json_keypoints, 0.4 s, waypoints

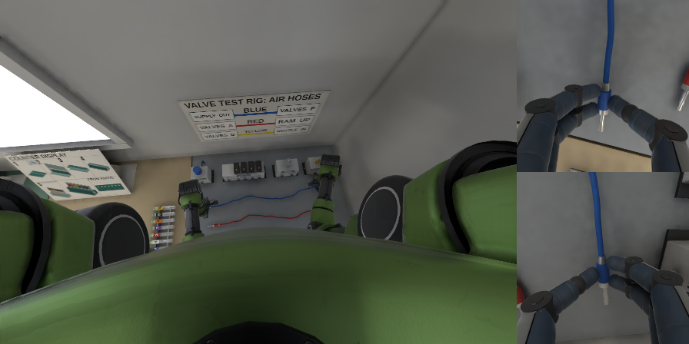R 330 -350 895, 11 1 -99, 99 13 11, 7, tips 0 -12 144, 12 12 146, -12 12 146. L 263 257 894, 14 1 -99, -98 -10 -14, 7, tips 0 13 143, 12 -11 146, -12 -11 146. Base. Head -5 69. Camera 88 -5 1819, 36 -3 -93, -8 -100 0
{"right": {"points": [316.1, -351.9, 1013.9, 316.2, -351.9, 893.1, 342.8, -348.4, 896.1], "thumb": [0.0, -11.7, 143.6], "index": [11.5, 12.5, 145.7], "middle": [-11.5, 12.3, 145.6]}, "left": {"points": [245.7, 255.3, 1012.7, 249.8, 255.4, 892.0, 276.2, 258.0, 895.9], "thumb": [0.0, 13.2, 143.3], "index": [11.5, -10.8, 145.9], "middle": [-11.5, -10.5, 145.7]}, "base": [0.0, 0.0, 0.000], "head": [-0.080, 1.201]}

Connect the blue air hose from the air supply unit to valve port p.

{"right": {"points": [276.3, -302.3, 1061.3, 295.9, -296.1, 942.6, 314.4, -290.4, 947.7], "thumb": [0.0, 9.8, 132.8], "index": [11.5, -5.5, 137.7], "middle": [-11.5, -4.5, 138.1]}, "left": {"points": [247.6, 264.3, 1034.5, 260.5, 262.8, 914.8, 279.9, 260.0, 918.6], "thumb": [0.0, -7.4, 133.4], "index": [11.5, 5.7, 137.5], "middle": [-11.5, 6.0, 137.4]}, "base": [0.4, 0.0, 0.000]}
